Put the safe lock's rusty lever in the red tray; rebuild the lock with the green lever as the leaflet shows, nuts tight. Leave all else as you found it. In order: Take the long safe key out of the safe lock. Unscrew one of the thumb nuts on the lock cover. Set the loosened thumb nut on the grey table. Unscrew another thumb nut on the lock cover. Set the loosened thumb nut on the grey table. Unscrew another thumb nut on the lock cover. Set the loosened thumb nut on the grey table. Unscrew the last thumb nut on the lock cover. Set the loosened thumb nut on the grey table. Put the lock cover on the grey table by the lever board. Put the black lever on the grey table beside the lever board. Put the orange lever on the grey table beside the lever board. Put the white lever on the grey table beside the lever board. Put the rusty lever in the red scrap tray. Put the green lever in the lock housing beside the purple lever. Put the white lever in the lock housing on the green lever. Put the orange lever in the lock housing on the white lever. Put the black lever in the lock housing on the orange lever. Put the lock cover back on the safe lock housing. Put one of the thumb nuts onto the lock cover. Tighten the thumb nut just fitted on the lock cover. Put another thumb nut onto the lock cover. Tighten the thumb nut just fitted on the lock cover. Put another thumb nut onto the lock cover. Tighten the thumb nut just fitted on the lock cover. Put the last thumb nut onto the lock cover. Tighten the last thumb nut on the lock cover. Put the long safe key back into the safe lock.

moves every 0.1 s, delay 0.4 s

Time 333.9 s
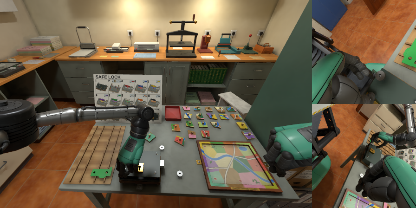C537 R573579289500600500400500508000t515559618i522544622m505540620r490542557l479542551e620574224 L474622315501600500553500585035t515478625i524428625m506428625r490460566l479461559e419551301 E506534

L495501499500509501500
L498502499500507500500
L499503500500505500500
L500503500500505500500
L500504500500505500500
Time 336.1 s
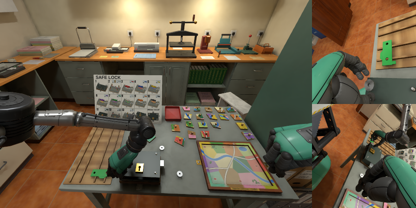C537 R573580289500600500400500508000t515559618i522544622m505540620r490542557l479542551e620574224 L468628314500600500587500549035t515478625i524428625m506428625r490460566l479461559e419548302 E506534

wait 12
L500502500t500499500i500501500m500501500
L499505500t500496499m500502499
L499506500t500492499i500503500m500504499r500499498l500500499
L499505500t499500500i500501500m500501500r500500501l500500501
Lr500500501l500500501
L500501499
Lt500498500i500502500m500502500
Lt500495500i500504500m500505500
hold
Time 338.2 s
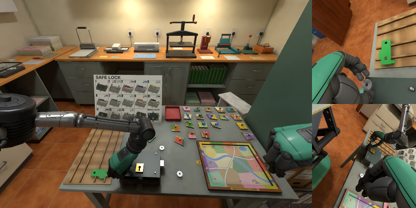C537 R573580289500600500400500508000t515559618i522544622m505540620r490542557l479542551e620574224 L467630315500600500587500549028t515474624i524430625m506431625r490460566l478461559e419549302 E506534

Lt500496500i500504500m500505500
Lt500496500i500504500m500505500
Lt500501500i500504500m500505500
Li500504500m500499500
Lt500496499i499500500m500501499
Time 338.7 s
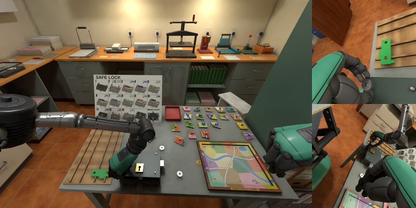C537 R573580289500600500400500508000t515559618i522544622m505540620r490542557l479542551e620574224 L467630314500600500587500549022t515472624i524434625m506436625r490460566l478461560e419550302 E506534

Lt501490498i499502499m500504498r500500498l501500498
Lt501489498i499503499r500500497
Li500504499r500500497l501500497
Lm500505499r500500497
L499500500500498500500r500500497l501500497
L500500500500495500500r500500497
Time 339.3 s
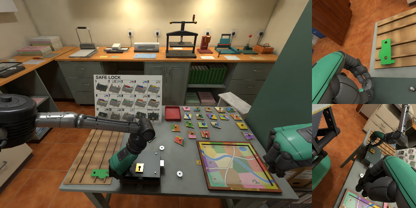C537 R573580289500600500400500508000t515559618i522544622m505540620r490542557l479542551e620574224 L467630314500600500587500549018t515470624i523437625m506438625r490460564l479461558e419550301 E506534

L500500501500491500500
L500500501500487500500r500500497l500500498
L500500501500485500500
L500500501500484500500t502490497m499506497r500499497l500500498
L500500500500483500500i499505498l500499498e496500499
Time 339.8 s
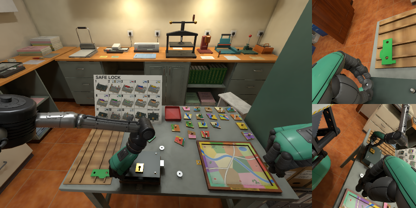C537 R573580289500600500400500508000t515559618i522544622m505540620r490542557l479542551e620574224 L467630314500600500583500555017t514470624i524437625m507438626r490460560l480461555e419550301 E506534

L500500500500482500500t503489497m499507497
L500499500500478500500t503488497r499499499l500499499
L500499500500471499500l500499499
L499499501500465499500i499506499r500498499
L499499500500463500500e483501491
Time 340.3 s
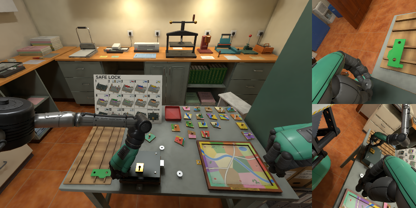C537 R573579289500600500400500508000t515559618i522544622m505540620r490542557l479542551e620574224 L467630314500600500563500577017t514470624i524437625m506438625r490459557l479460552e418551301 E506534

L499499500500463500500l500499500e482500490
L499499500500463500500e479500487
L499500500500463500500e477501485
L500500500500464500500e476500484
L500500500500464499500e475499482
